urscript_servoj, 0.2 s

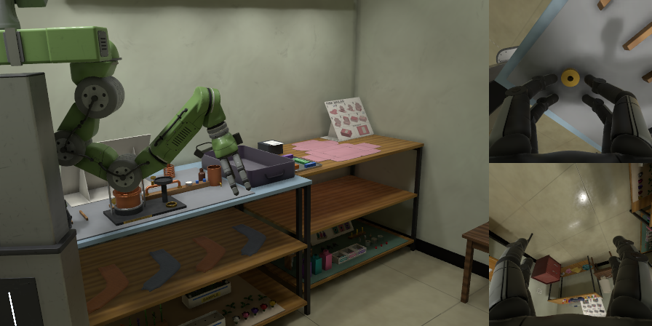R joints 87 -37 84 88 114 156 22, 104 -569 1068, 3 -34 -94, 100 8 0, 126, tips 18 -74 147, 18 74 147, -18 74 147, -18 -74 147. L joints -14 -32 50 80 139 121 -38, 375 120 801, 0 0 -100, 98 -18 0, 40, tips 18 28 147, 18 -28 146, -18 -28 146, -18 28 147. Torso joints 748. Base. Camera -1118 -595 1454, 96 1 -26, 0 -100 -4
servoj([1.5139, -0.6437, 1.4688, 1.5401, 1.9904, 2.7164, 0.3893]) # right
rq_move(0) # right
set_thumb([0.018, -0.074, 0.147]) # right
set_index([0.018, 0.074, 0.147]) # right
set_middle([-0.018, 0.074, 0.147]) # right
set_ring([-0.018, -0.074, 0.147]) # right
servoj([-0.2525, -0.5659, 0.8814, 1.3994, 2.4177, 2.1161, -0.6578]) # left
rq_move(174) # left
set_thumb([0.018, 0.028, 0.147]) # left
set_index([0.018, -0.028, 0.146]) # left
set_middle([-0.018, -0.028, 0.146]) # left
set_ring([-0.018, 0.028, 0.147]) # left
set_torso([0.748])
set_base([0.000, 0.000, 0.0000])

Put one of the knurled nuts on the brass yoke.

servoj([1.5136, -0.6443, 1.4699, 1.5399, 1.9897, 2.7169, 0.3891]) # right
servoj([-0.2458, -0.5704, 0.8808, 1.4026, 2.4181, 2.1144, -0.6592]) # left
rq_move(194) # left
set_thumb([0.018, 0.023, 0.147]) # left
set_index([0.018, -0.023, 0.146]) # left
set_middle([-0.018, -0.023, 0.146]) # left
set_ring([-0.018, 0.023, 0.147]) # left
